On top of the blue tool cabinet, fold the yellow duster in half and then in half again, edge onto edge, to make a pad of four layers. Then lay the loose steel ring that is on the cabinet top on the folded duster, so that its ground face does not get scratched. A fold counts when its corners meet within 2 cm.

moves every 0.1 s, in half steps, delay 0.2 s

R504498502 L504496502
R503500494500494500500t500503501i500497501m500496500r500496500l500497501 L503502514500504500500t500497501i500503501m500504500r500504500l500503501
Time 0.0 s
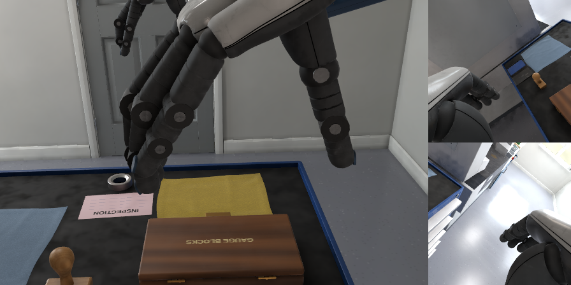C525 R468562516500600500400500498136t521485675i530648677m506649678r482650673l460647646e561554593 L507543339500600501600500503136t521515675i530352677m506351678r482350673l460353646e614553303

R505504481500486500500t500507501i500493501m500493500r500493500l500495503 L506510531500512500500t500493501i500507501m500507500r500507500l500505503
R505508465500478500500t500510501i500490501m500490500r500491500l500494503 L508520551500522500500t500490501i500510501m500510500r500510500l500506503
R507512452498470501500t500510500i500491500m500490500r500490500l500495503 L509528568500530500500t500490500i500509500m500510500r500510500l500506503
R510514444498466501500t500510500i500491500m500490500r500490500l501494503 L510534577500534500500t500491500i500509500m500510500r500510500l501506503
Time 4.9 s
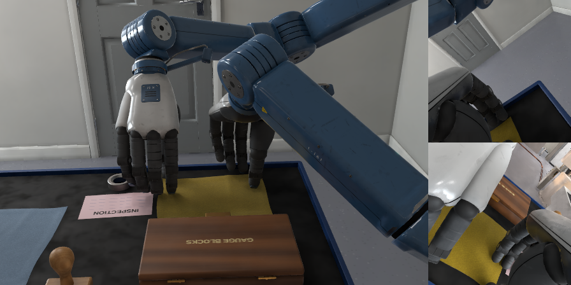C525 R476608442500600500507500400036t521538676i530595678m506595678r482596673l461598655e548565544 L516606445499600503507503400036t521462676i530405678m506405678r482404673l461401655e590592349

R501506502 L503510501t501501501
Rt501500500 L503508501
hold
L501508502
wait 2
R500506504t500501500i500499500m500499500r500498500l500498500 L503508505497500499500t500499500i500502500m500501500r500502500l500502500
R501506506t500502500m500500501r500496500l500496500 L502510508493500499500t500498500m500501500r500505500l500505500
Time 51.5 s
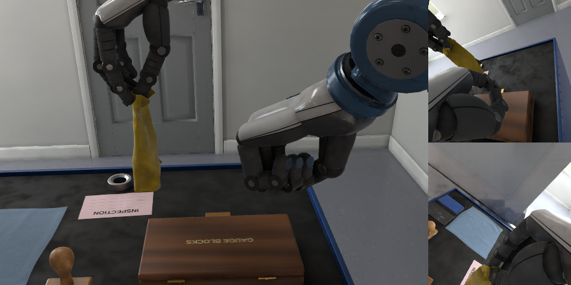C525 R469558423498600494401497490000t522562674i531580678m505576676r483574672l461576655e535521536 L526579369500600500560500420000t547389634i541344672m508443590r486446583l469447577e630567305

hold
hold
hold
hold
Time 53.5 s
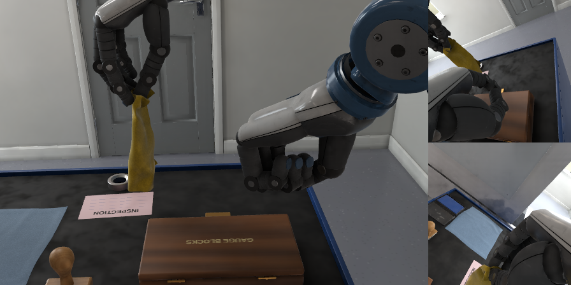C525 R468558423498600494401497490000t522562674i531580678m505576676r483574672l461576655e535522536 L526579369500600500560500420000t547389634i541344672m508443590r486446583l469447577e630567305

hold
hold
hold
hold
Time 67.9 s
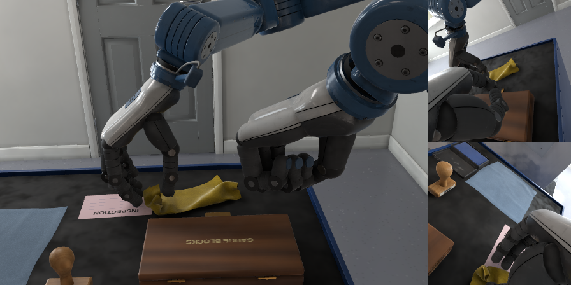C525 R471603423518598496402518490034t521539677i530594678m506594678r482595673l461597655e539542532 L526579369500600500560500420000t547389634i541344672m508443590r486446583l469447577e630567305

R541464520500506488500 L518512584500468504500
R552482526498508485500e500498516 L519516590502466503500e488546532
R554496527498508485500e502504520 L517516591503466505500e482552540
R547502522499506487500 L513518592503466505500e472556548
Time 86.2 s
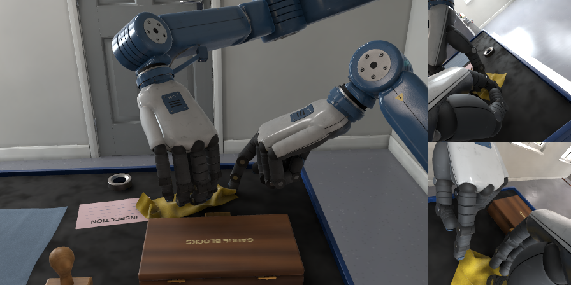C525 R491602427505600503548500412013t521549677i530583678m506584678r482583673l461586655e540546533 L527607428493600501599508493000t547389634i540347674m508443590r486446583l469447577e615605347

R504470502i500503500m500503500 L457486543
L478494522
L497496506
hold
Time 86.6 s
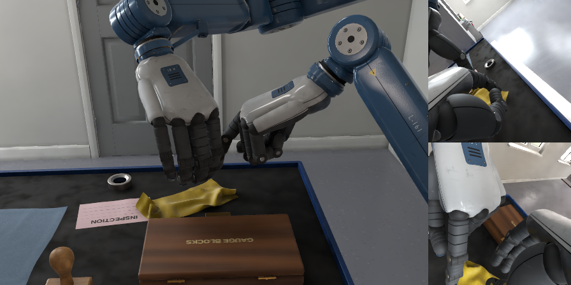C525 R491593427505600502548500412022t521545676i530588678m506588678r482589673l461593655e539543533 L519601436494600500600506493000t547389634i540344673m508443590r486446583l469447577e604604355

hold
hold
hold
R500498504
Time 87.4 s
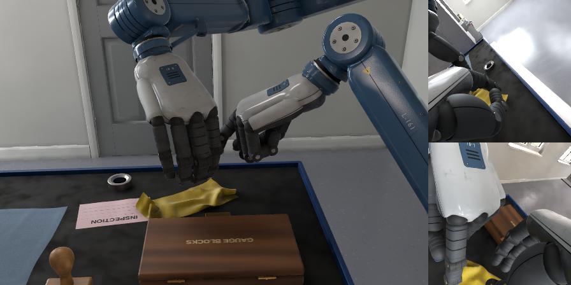C525 R491593427505600502548500412023t521544677i530589678m506589678r482589673l461593655e539543533 L519601436493600501600507493000t547389634i540344673m508443590r486446583l469447577e604604355

R499498503500508500500t500498500i500501500m500501500r500502500l500501500
R494498501500518500500
R488500500500526500500t500499500m500501500
R487500498500532500500e501500518
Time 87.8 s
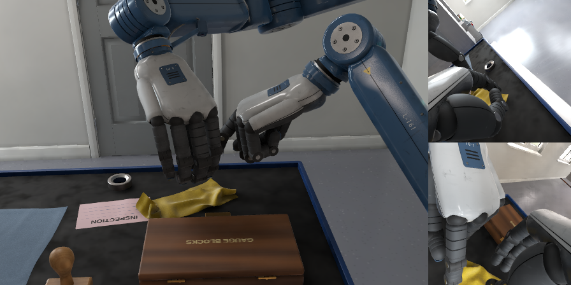C525 R490593427506600503544500410025t521543676i530589678m506589678r482591673l461594655e539543535 L520601435493600501600507493000t547389634i540344673m508443590r486446583l469447577e604604355

R486500496498536501500
R485500497498536501500
R485502497498536501500
R485500497499538503500
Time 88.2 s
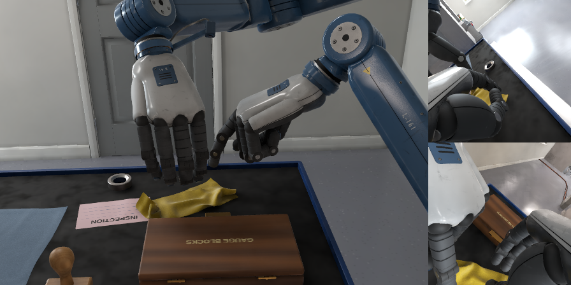C525 R487594426506600502521500402026t521543676i530590678m506590678r482591673l461594655e539543540 L520601436493600501600507493000t547389634i540344673m508443590r486446583l469447577e605604355

R485500497499538503500
R485500497498536501500
R486502496498536501500e502500515
R486502499498538501500e499496514
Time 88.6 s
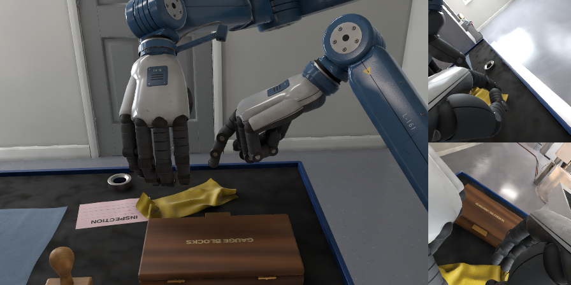C525 R483594425506600500493501400026t521543676i530590678m506590678r482591673l461594655e540544544 L520601436493600501600507493000t547389634i540344673m508443590r486446583l469447577e605604355

R485500497498538501500
R485500497499536503500 L501500502
R486500496499536503500 L501512502
R486500496499536503500 L499526503
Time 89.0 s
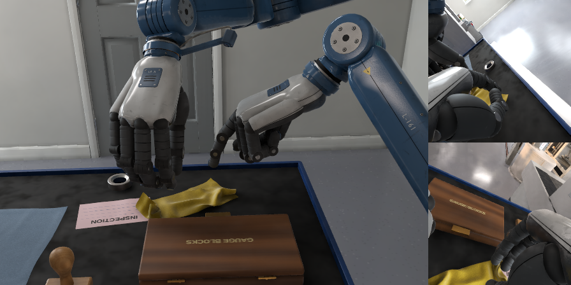C525 R479595423507600498465500406026t521543676i530590678m506590678r482591673l461594655e540542547 L519601436493600501600507493000t547389634i540344673m508443590r486446583l469447577e604605355

R485500497501536502500 L499530503
R485502497501536502500 L498528501
R484500495499538503500 L501522502
R485500495499536503500 L501516502
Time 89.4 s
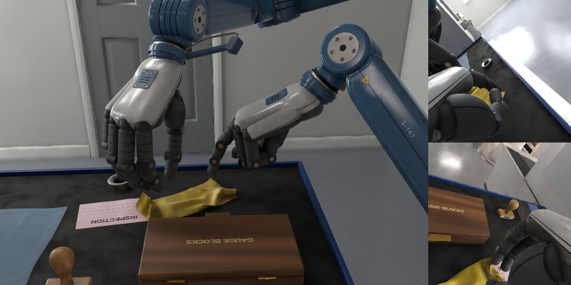C525 R475596422505600497441501419026t521543676i530590678m506590678r482591673l461594655e540542547 L519607436494600500600507493000t547389634i540344673m508443590r486446583l469447577e608606354

R488500495501532502500e497496479 L501514502
R489502497501528502500e497496479 L503514501
R493500499501520502500
R498500501500512500500 Li500501500
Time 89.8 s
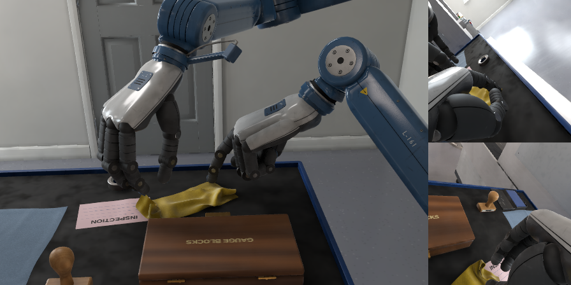C525 R471596421504600495422500438026t521543676i530590678m506590678r482591673l461594655e539542544 L518610436493600501600507493000t547389634i541343672m508443590r486446583l469447577e610606354

R498498501500506500500
R499498503501504502500 L501504502i500503501
hold
hold
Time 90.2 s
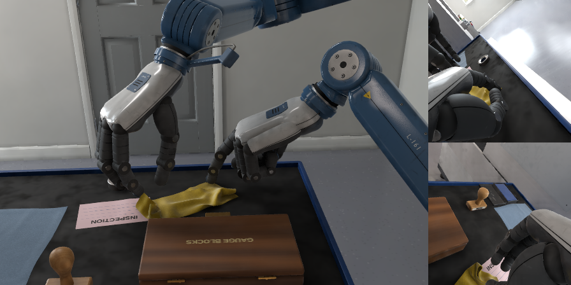C525 R470597421504600495417500445026t521543676i530590678m506590678r482591673l461594655e539542543 L519611436492600501599508493000t547389634i541342672m508443590r486446583l469447577e611607353

R503498501 Li500503501
hold
Li500504501
Li500504502
R503496501
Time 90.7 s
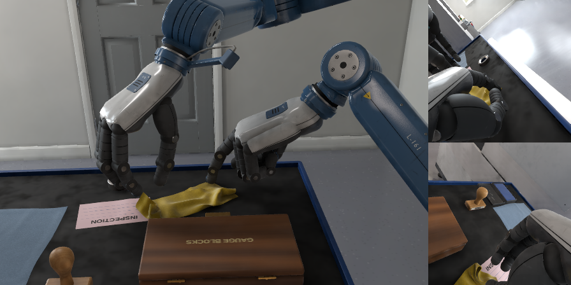C525 R470597421503600495416500445026t521543676i530590678m506590678r482591673l461594655e539542543 L518611436491600501599509493000t547389634i541343672m508443590r486446583l469447577e611607353

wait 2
Li500504501
hold
Li500505502
R502504503
R499518507
R498528508
R497528506
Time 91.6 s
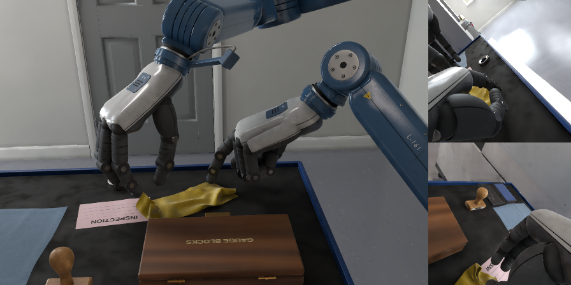C525 R470598421503600495417500445026t521543676i530590678m506590678r482591673l461594655e539543543 L518611436491600501599509493000t547389634i541343672m508443590r486446583l469447577e611607353

R500524504
R502522503
R504516502
hold
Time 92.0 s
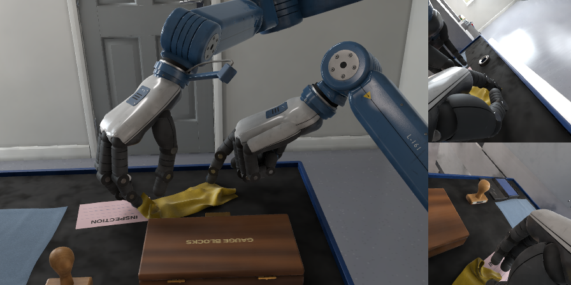C525 R469604422503600495417500445026t521543676i530590678m506590678r482591673l461594655e540546543 L518611436491600501599509494000t547389634i541344672m508443590r486446583l469447577e611607353

Li500505501
R501496502
Rt500503500i500498500m500497500r500495500l500497500
Rt500505500i500496500m500495500l500495500
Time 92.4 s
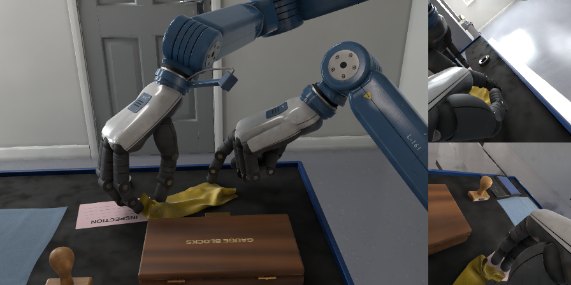C525 R469606422503600495417500445026t521543676i530590678m506590678r482591673l461594655e541547543 L518611436491600501599509493000t547389634i541344672m508443590r486446583l469447577e611607353

hold
Rt500503499i500499500m500499500r500496500l500495500 Li499505502
Rt501510497i500496499m500498499r500495500l500495500
Rt500499500i500501500m500500501r500499500l500499500
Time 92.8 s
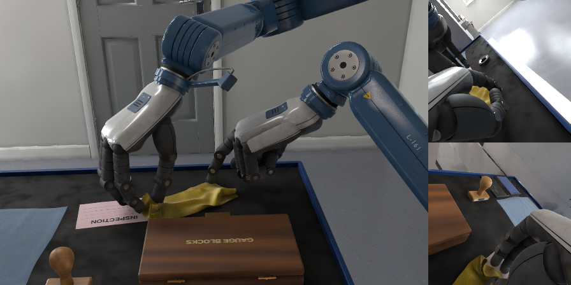C525 R469606422503600495417500445017t521548676i530586678m506585678r482586673l461588655e541547543 L518611436491600501599509493000t547389634i541344672m508443590r486446583l469447577e611607353

Rt501506498i500497499m500498499r500498499l500498500
Rt501513496i500493498m500496498
Rt502520493i499489496m500494497
Rr500499500 Li500505503
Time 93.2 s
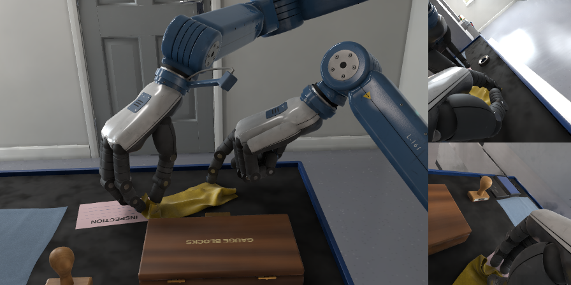C525 R469606422503600495417500445004t522557673i530582676m506583677r482582672l461585655e541547543 L518611436491600501599509493000t547389634i541344672m508443590r486446583l469447577e611607353

Rt501511496i500493498m500497500r500498500l500499500
hold
Ri500492498l500498500
Rt501511496i499490497m500498499r500498500l500498500 Li499504501
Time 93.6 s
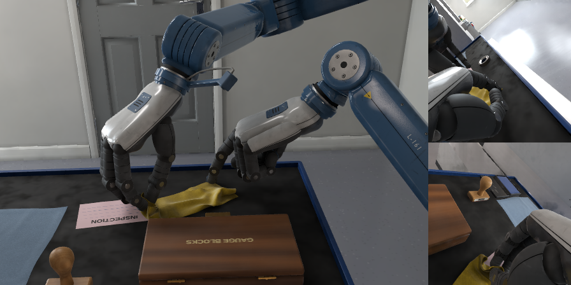C525 R469606422503600495417500445000t522562672i530581676m506578676r482580672l461583655e541547543 L518611436491600501599509493000t547389634i541344673m508443590r486446583l469447577e611607353

Rl500498500
hold
Rt502512496i499490497m500498500r500499500l500499500 Li500504501
hold
Ri499489497r500499500l500499500
Rt502513495i500488496m501497499r500498500l500498500
hold
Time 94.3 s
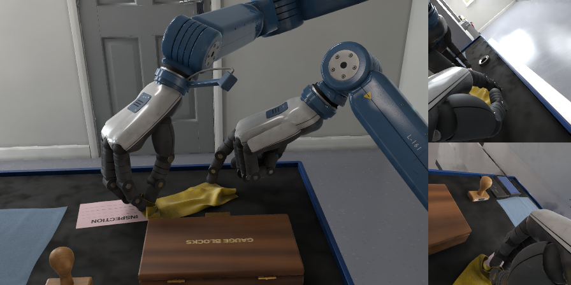C525 R469606422503600495417500445000t522563673i530581678m506577676r482577672l461579655e541547543 L518611436491600501599509493000t547389634i541344672m508443590r486446583l469447577e611607353

Rm500497499
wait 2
Rm500497499
hold
Rt502514495i498488496
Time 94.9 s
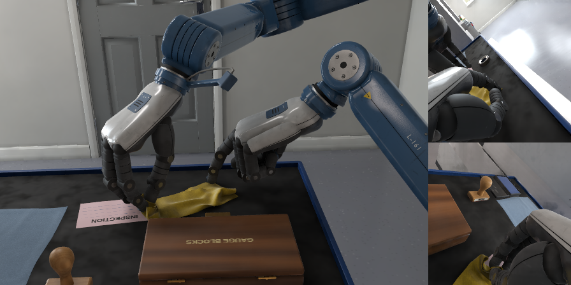C525 R469606422503600495417500445000t522563673i530580677m506576676r482576672l461579655e541547543 L518611436491600501599509493000t547389634i541344672m508443590r486446583l469447577e611607353

Rr500499500
Rl500499500
Ri499487496m501496499
Rt502514494r500499500
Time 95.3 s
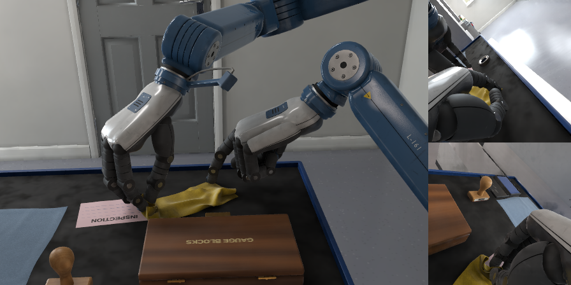C525 R469606422503600495417500445000t522563674i529580678m506576676r482575672l460578655e541547543 L518611436491600501599509493000t547389634i541344672m508443590r486446583l469447577e611607353

Rt502515494i500486495l500499500 Li499504501
Rm500496498
Rr500499500
hold
hold
hold
Li500504502
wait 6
R504488502
R504478502
R501468502 L505504502
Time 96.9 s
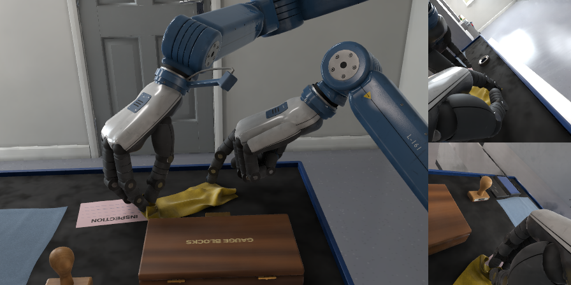C525 R469606422503600495417500445000t522563674i531580678m506576677r482574672l460577655e541546543 L518611436491600501599509493000t547389634i541344672m508443590r486446583l469447577e611607353

R501468502e494480497 L508504502i499504502
R502470503 L514504504
R502476508 L519504505i500506502
R500480509 L522504506
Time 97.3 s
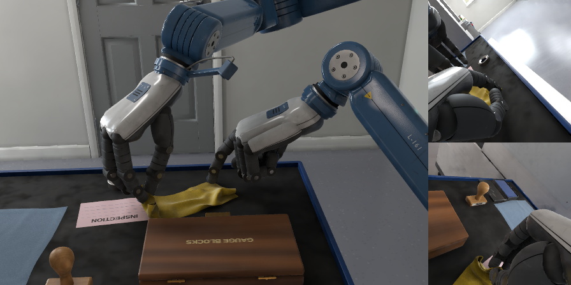C525 R469600421503600495417499445000t522563674i531580678m506576677r482574672l460577655e539543543 L519611436491600501599509493000t547389634i541343672m508443590r486446583l469447577e612607353

R500486509 L522504506
R502492508 L521504504
R504496507 L518504504
R503496505 L514504504
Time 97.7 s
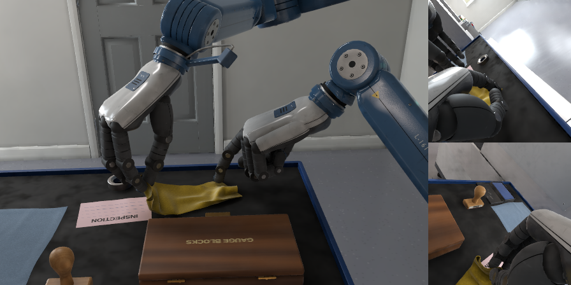C525 R469596423503600495416500445000t522563674i531580678m506576677r482574672l460577655e539542545 L523611436491600501599509494000t547389634i541344673m508443590r486446583l469447577e614608353

hold
hold
hold
hold
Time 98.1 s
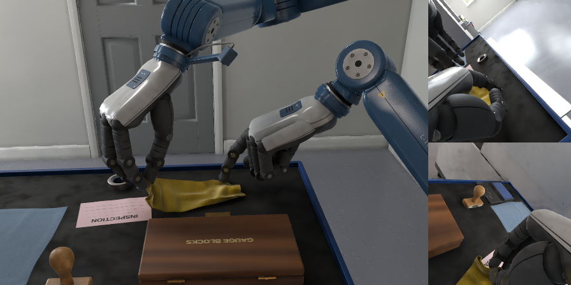C525 R469596423503600495417500445000t522563674i531579678m506576677r482574672l460577655e539541545 L524611437491600501599509494000t547389634i541344672m508443590r486446583l469447577e614608353

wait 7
Li499505501
hold
hold
hold
Li500504502
hold
hold
hold
R501498502
hold
hold
hold
hold
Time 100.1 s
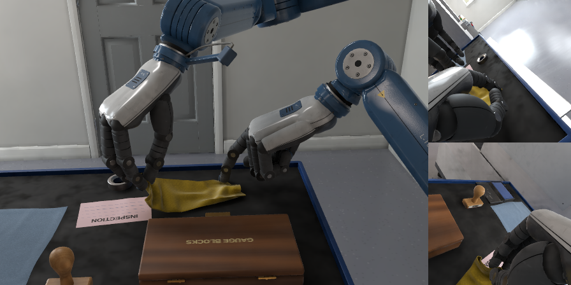C525 R469596423503600495417500445000t522563674i531579678m506576676r482574672l460577655e539541545 L524611437491600501599509493000t547389634i541344672m508443590r486446583l469447577e614608353

hold
Li500503502
hold
hold
Li500503501
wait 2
R505498504500502500500 L507504501i501503500
R507498508500506500500 L512504500
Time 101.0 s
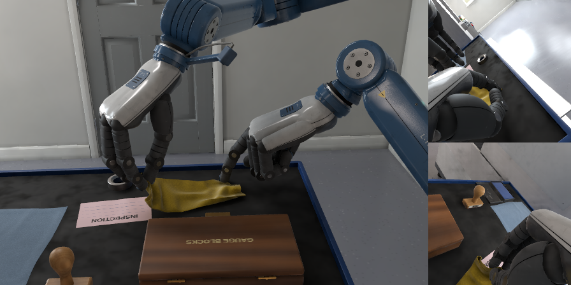C525 R469596423503600495417500445000t522563674i531579678m506576676r482574672l460577655e539542545 L524611437491600501599509493000t547389634i541345673m508443590r486446583l469447577e614608353

R510500513500510500500 L521504500
R513500515500514500500 L527504499e502498492
R515500519500516500500 L531502498i499504502e506498490
R515500519500516500500 L533502497
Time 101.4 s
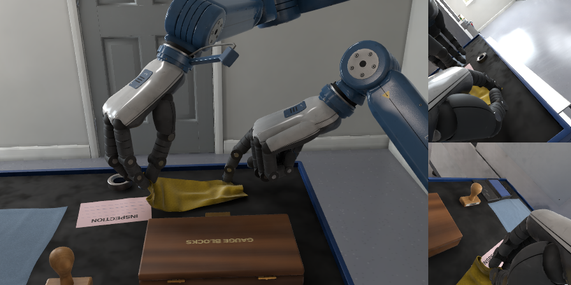C525 R470597425503600495413500451000t522563674i531579678m506576676r482574672l460577655e540542547 L528611436491600501599509493000t547389634i542343671m508443590r486446583l469447577e616608352

R514502520500516500500 L532502496
R513502518502516499500 L532502496
R512502514502512499500 L526504497i499505502
R510500510502510499500 L521504497
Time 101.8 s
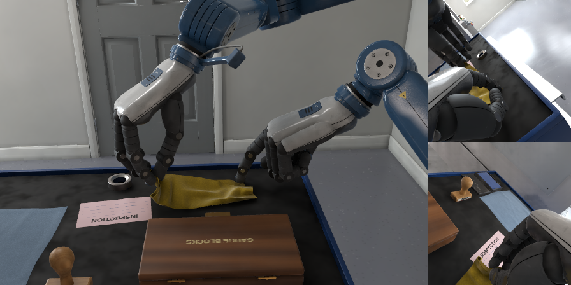C525 R473597429502600494407499463000t522563674i531579678m506576676r482574672l460577655e541544550 L534611435491600501599509493000t547389634i541343672m508443590r486446583l469447577e620608349

R507500508 L513502499
L507502501i499506502
hold
hold
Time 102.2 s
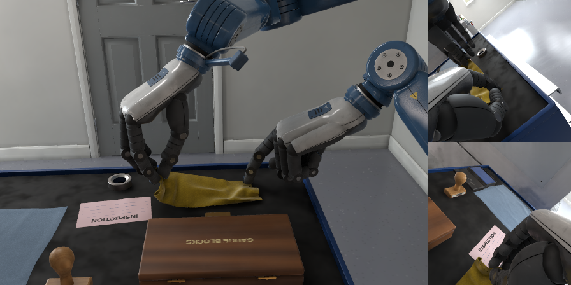C525 R474598431502600495406500467000t522563674i531579678m506576676r482574672l460577655e541545550 L536611434491600501599509493000t547389634i541343672m508443590r486446583l469447577e622608348

hold
R505506502
R511514503t503525489i498482493m500493497 Li499506502
R514522504t504527487i498481492e504510502
R511522503t504528487i498480492m501492497l501499500e504510502
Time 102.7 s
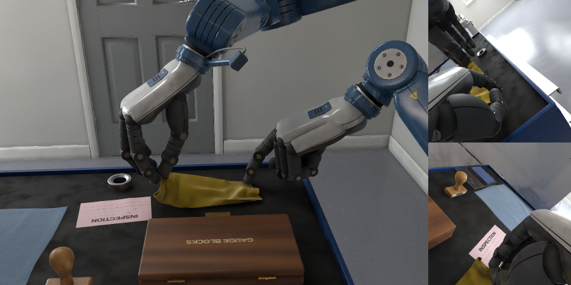C525 R475599430502600495406500467000t522563674i531579678m506576676r482574672l460577655e541546550 L536611434491600501599509493000t547389634i541344672m508443590r486446583l469447577e622608348

R508518502e503508501 L504504502
R506512503t504527487l500499500
R504504502t502518492i498485494m500496497r500502500l500502500
R504500502t500500499i498496498m500503500r500507501l500507500 Li500505502
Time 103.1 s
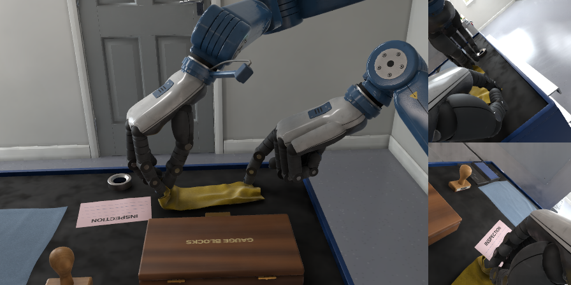C525 R477604431502600495406500467000t522564674i531580678m506575677r482574672l461576655e542547551 L536611435491600501599509493000t547389634i540344672m508443590r486446583l469447577e622608348

Rt499488503i499503500m500507501r500510500l500508500
Rt500485503i499503500m500508501l500508500
Rt500486503i500504500
Rt500495501i500501500m500501500l500502500 Li500504502
